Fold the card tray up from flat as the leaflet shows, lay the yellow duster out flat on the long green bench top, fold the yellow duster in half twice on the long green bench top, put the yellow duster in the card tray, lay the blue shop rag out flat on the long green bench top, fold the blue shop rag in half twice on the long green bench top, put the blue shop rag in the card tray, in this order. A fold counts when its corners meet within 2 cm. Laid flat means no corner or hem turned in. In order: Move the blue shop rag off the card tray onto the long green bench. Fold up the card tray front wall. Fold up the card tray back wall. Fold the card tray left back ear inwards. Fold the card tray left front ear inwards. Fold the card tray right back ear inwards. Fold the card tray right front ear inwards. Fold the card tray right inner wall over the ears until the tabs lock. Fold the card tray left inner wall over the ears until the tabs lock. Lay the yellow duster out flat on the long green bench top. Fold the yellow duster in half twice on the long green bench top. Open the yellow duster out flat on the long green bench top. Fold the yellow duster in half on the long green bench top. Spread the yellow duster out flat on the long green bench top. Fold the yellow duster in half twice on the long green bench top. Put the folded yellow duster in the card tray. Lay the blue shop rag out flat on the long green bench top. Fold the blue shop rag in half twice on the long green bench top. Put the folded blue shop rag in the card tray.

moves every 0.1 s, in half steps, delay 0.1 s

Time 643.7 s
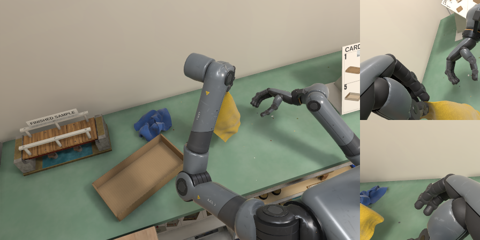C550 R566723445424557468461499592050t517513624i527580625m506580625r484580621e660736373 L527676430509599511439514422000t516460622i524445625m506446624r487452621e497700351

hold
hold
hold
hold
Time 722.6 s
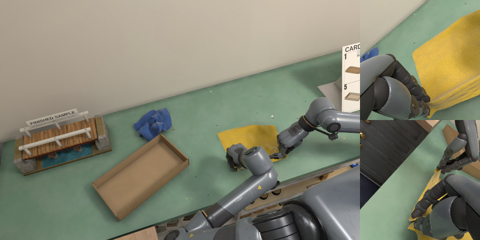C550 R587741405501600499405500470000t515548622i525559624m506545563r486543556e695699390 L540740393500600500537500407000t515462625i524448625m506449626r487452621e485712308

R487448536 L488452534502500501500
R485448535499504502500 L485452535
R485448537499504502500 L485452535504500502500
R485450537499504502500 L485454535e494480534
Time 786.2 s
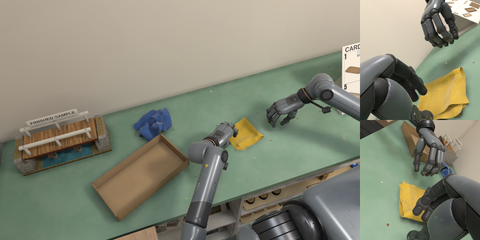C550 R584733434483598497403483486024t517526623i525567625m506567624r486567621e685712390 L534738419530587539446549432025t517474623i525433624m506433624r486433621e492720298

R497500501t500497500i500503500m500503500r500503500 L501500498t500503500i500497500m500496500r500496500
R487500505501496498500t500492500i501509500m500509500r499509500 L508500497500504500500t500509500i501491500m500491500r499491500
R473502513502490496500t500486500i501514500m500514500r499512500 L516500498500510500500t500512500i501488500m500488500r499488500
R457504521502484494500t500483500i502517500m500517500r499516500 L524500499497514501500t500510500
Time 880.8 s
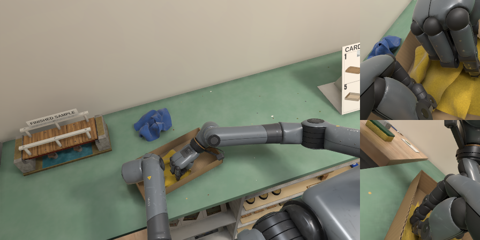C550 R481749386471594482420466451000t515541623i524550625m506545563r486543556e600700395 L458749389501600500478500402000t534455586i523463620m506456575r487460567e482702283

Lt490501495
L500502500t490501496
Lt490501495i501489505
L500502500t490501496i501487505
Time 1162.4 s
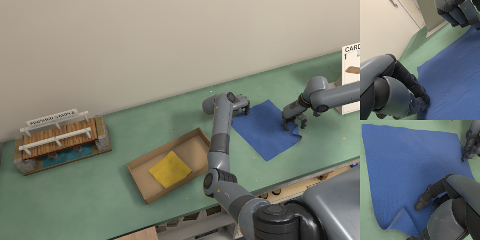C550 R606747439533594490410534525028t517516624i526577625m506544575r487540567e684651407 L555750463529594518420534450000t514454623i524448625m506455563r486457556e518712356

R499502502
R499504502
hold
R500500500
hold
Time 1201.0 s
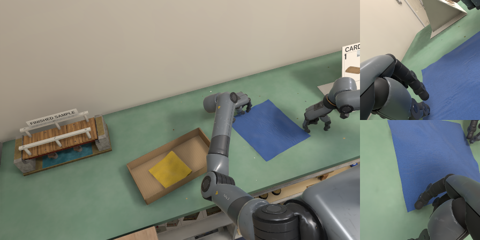C550 R626743434532594489410533527032t517513624i527580625m506544575r487540567e700648391 L555744461527594519424533444003t517466624i525436626m506456570r487460562e516713354

R479476513505514504500 L505486476493470501500r500500503
R478486517504518506500 L503494477492468503500
R477492519504518506500 L505494478490466502500
R479496519506518507500 L505494478491466501500
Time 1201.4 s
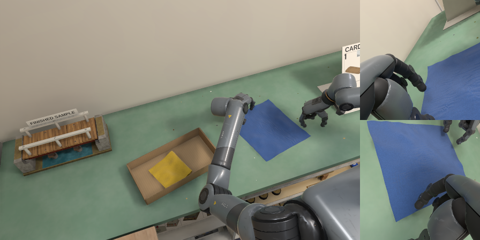C550 R621739436527596489412529538032t517513624i527580625m506544575r487540567e700647391 L555741456521596519439528426024t517481624i526425625m506456575r487460567e514719346

R480496518506518507500 L505494476493468501500
R479494515506518507500 L504494476492468503500
R479492515506516507500 L503492477490468502500
R478494517506516507500 L505492478490468502500
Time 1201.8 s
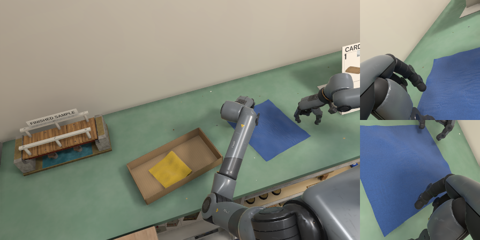C550 R617737440521597490417523551032t517513624i527580625m506544575r487540567e699648393 L556739451515597517459522412025t517482624i526425625m506456575r487460567e516724340

R478496517506518507500 L505494476492468503500
R478496517506518507500 L505494476492468503500
R478494517506518507500e489500511 L503494477492468503500
R478494517506518507500 L503492477492468503500e507504499
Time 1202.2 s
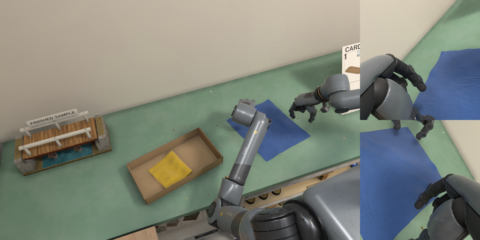C550 R612737444515598491423517562032t517513624i527580625m506544575r487540567e697649395 L557738446510598514481516403025t517482624i526425625m506456575r487460567e520728338

R478494517506516507500 L503492477491468501500e495496502
R478496517506516507500 L502494479490468502500
R478496517506518507500 L503494477490468502500e501494509
R478494517506518507500 L505492478492468503500e495490513
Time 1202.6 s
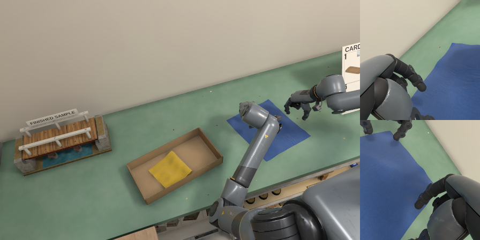C550 R607735448509599494431511572032t517513624i527580625m506544575r487540567e695650397 L557737441506599510505510401025t517482624i526425625m506456575r487460567e521729338

R478494517506518507500 L502492479492468503500
R478496517504518506500 L503494477490468502500e504492517
R479496515504516506500 L505494478490468502500e496486520
R479494513506516507500 L502494479492470503500
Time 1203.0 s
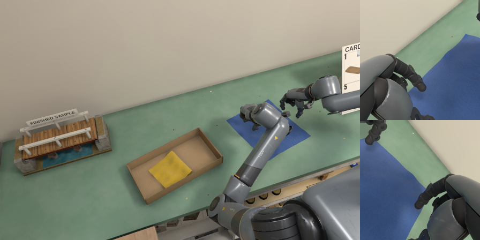C550 R602734451504600496441505581032t517513624i527580625m506544575r487540567e692651400 L558735436502600505529504404025t517482624i526425625m506456575r487460567e521727340

R482494512506514507500 L503494482493474501500e503488519
R487496510505510504500 L504494486493480501500e495486517
R491498507504508502500 L499496491495486502500
R494500504 L500500496e499494508
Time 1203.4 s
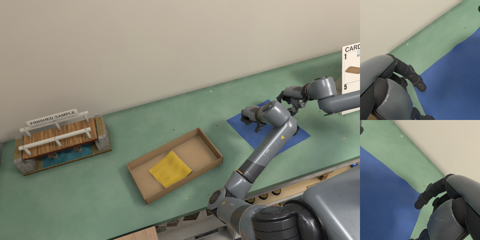C550 R598733454500600500449500586032t517513624i527580625m506544575r487540567e690653403 L559734432500600500546500411025t517482624i526425625m506456575r487460567e521725344

L501500498
L501500498500500500500
hold
L500500500
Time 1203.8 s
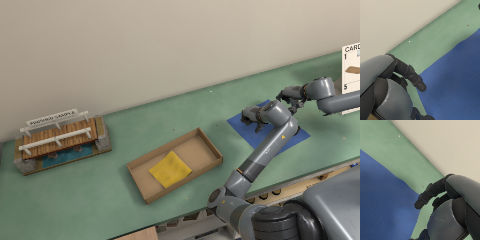C550 R598733454500600500450500587032t517513624i527580625m506544575r487540567e690653403 L559734432500600500547500412025t517482624i526425625m506456575r487460567e521724345

Lt499507501i501491500m500499505r500500501
Lt499525500i503473496m500489522r500498515
Lt499542492i504461490m500455539r499474541
Lt501543485i504458483m500422529r495438545
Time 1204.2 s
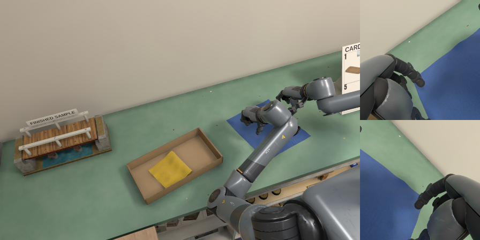C550 R598734454500600500450500587032t517513624i527580625m506544575r487540567e690653403 L559734432500600500547500412050t516497625i528408624m506452589r487460575e521724345

Lt501533482i503472486m500424509r493413520
Li502483490
Lt500510491i501493495
Lr499490494
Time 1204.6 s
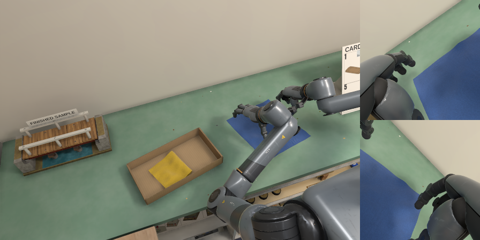C550 R598733454500600500450500587032t517513624i527580625m506544575r487540567e690653403 L559734432500600500547500412096t517535608i532372608m506371609r480375607e521724345

hold
Lr500498499
Rt500494501i501508500m500501505r500500501
Rt500477499i503525495m500513524r500501513
Rt500462492i504539488m500547539r499526541
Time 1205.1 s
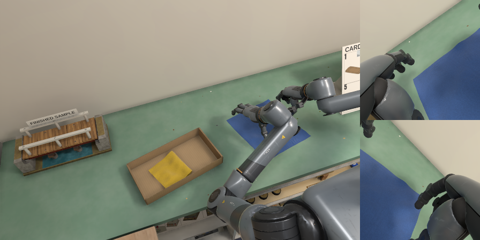C550 R598733454500600500450500587034t517512624i527581625m506544576r487540567e690653403 L559734432500600500547500412096t517537606i532370606m506369608r479369604e521724345

Rt501461486i504537485m500578529r495562546
Rt501471484i503525487m500575508r493588522
Ri502514491
hold
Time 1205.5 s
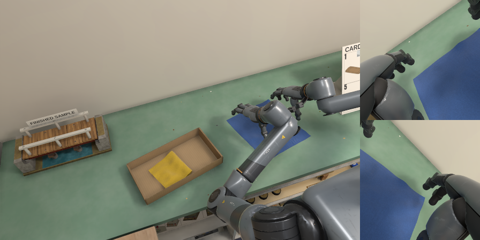C550 R598733454500600500450500587096t518476616i531623611m506614615r483595617e690653403 L559734432500600500547500412096t517537606i532370606m506369608r479369604e521724345

Rr499510493
hold
Rt500499498
Rt500502501i500496503m500497503r500498503 Lt500497502i500503503m500502503r500503503
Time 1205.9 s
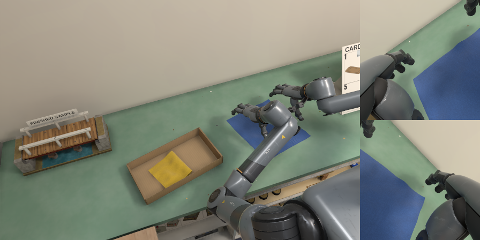C550 R598733454500600500450500587096t517464607i532630606m506631608r480630604e690653403 L559734432500600500547500412096t517537606i532370606m506369608r479369604e521724345

R500506500t500506506i499491508m500492507r501492508 L500504500t500494506i499508507m500508507r501509507
R500512500t500511509i499487510m500488510r501489510 L500510500t500488510i499511510m500512510r501512510
R501518498t500511508i499487509m500488509r501487510 L498518499t500489508i499512509m500513509r501512509
R501522498t500513507i498486509m500488508r501487509 L499522497t500488507i499513509m500513509r501512508
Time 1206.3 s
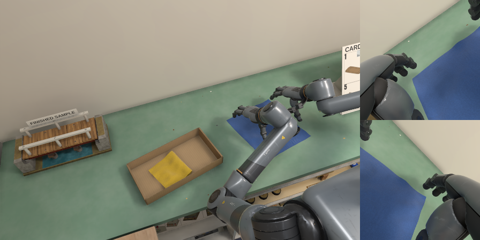C550 R598735454500600500450500587096t517471613i531620615m506622616r480622612e689654404 L559735432500600500547500412096t517528614i531378614m506378616r481378612e521724344

R501524498499502502500i499488507m500487507r501486507 L501522498i498514508m500512507r501512508
R500524500i499489506m500488505r501486505 L500522500i499513506m500512505r501512506
R500524500t500503501i499488504m500488503r501487502 L500524500t500497501i499514504m500513503r501512503
R501524498t499504502i499490502m500490501r501490501 L500524500498498499500t500498501i499510502m500511501r501513501
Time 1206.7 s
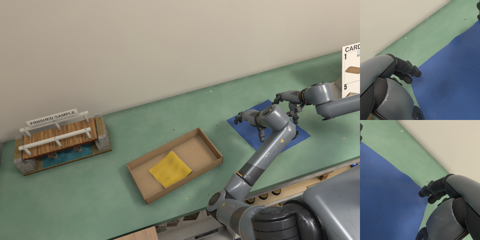C550 R598740454499600500451500587096t518482619i529606623m506607624r482605621e689657404 L558740432500600500547500412096t517519619i529395623m506393624r482393621e521725342

R501522498t499505503i499491501m500489501r501488500 L498520499t500497502i499508501m500511501r501512500
R500520500t499509504i499490500m500487501r501488500 L498518499t500495502i499510500m500512500r501512500
R500516500t500513503i499489500m500488500r501488500 L500514500t499491503i499512500m500512500r501511500
R500510500i499490500m500488500r501488500 L501510498t499486503i499512500m500512500r501512500
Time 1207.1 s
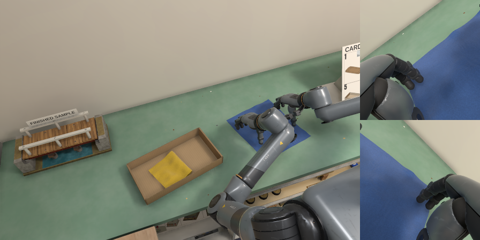C550 R598745454499600500451500587087t517489622i528592625m506592625r484590621e688659405 L558745432500600499548499412090t517515621i528408625m506408625r483409621e521727341

R500504500t500511501i499490500m500488500r501488500 L501506498t500484502i499512500m500512500r501512500
Rt500508500i499490500m500488500r501494500 Li499511500m500511500r501511500
Rt500507499i499491500m500495500r500495500 Lt500491499i500505500m500505500r500505500
Rt500508499i500495499m500496499r500497500 Lt500490500i500504500m500504500r500503500
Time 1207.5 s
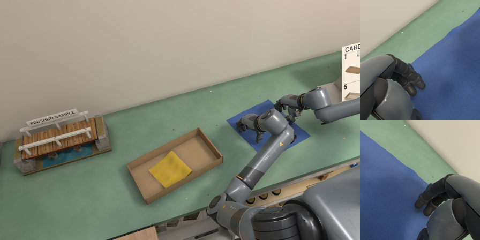C550 R598746454499600500451500587060t517502624i526579625m506578625r485578621e688660406 L558746432500600499548499412059t517498624i526422625m506422625r485423621e521727340

Rt500509500i500497500m500498500 Lt500489500
Rt500511500i500499500 Lt500488500
Rt500501500i500499500 Lt500498500i500503500m500502500
Rt500505499i500496499m500498499 Lt500494499i500505499m500503499
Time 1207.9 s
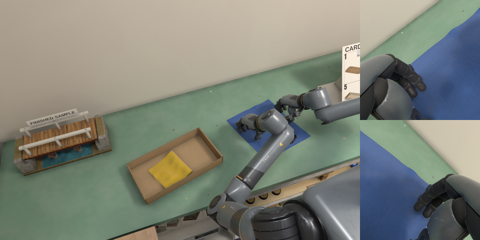C550 R598746454499600500451500587046t517513624i526575625m506575625r485576621e688660406 L558746432500600499548499412044t517485624i526425625m506425625r485424621e521727340

Rt500503500i500500499m500500499 Lt500497500i500499500m500500499
Rt500506500i500501500m500501500 Lt500494500i500501500m500501500
Rt500504500i500500501m500500501 Lt500498500i500497500m500498500
Rt500501500i500501501m500500501 Li500499500
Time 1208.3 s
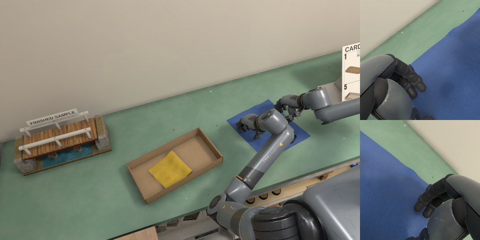C550 R598746454499600500451500587042t517517624i526575624m506575624r485575621e688660406 L558746432500600499548499412038t517481624i526427625m506426624r485424621e521727340

Rt500501500 Lm500499500
R500502500
R498506499 L500506500
R497510501 L500510500
R499510502 L500512500
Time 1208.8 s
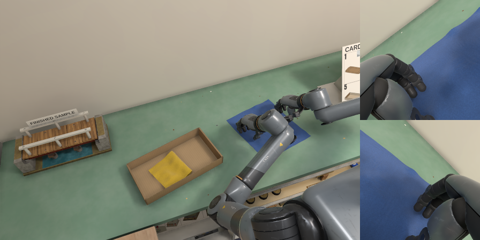C550 R598747454499600500451500587040t517518624i526575625m506575625r485575621e688660406 L558747432500600499548499412039t517481623i526425625m506425624r485424621e521727340

R499510502 L499508502
hold
L500500500
hold
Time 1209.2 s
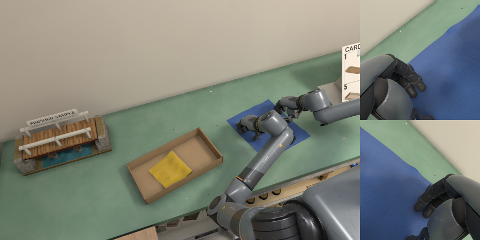C550 R598749454499600500451500587040t517518624i526575625m506575625r485575621e687662406 L558748432500600499548499412039t517481623i526425625m506425624r485424621e521727340

hold
R500500500 L500502500
R500506500 L500506500
R500512500 L498512499
R500514500 L498514499
R501512498 L500514500
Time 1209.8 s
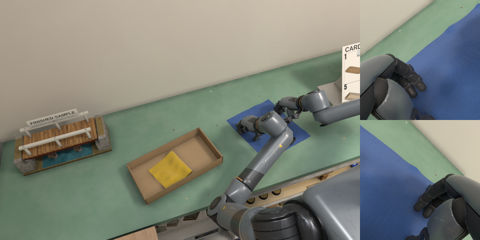C550 R598750454499600500451500587040t517518624i526575625m506575625r485575621e687662407 L558749432500600499548499412039t517481623i526425625m506425624r485424621e521728339

R501514498m500501500 L500512500
R500512500 L500512500
Lt500501500
R502510501i500500499m500501500 L500510500m500500501
